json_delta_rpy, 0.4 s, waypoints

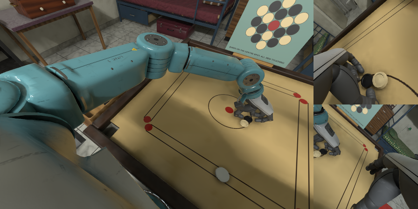R 526 -212 871, 0 0 -100, 100 0 0, 96, tips 15 -12 123, 21 106 124, 4 106 125. L 649 -49 698, 0 0 -100, -42 91 0, 25, tips 16 -19 107, 16 -75 107, 6 -44 74. Camera 221 49 1144, 44 40 -81, 67 -74 0

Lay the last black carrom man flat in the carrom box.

{"right": {"position": {"x": 0.1, "y": 0.0, "z": -0.2}}, "left": {"position": {"x": 0.2, "y": 0.3, "z": -2.3}, "grip": 0.19, "thumb": {"thumb_x": 0.0, "thumb_y": -5.0, "thumb_z": 0.0}, "index": {"index_x": 0.0, "index_y": 5.0, "index_z": 0.8}, "middle": {"middle_x": 0.0, "middle_y": 0.0, "middle_z": -0.1}}}
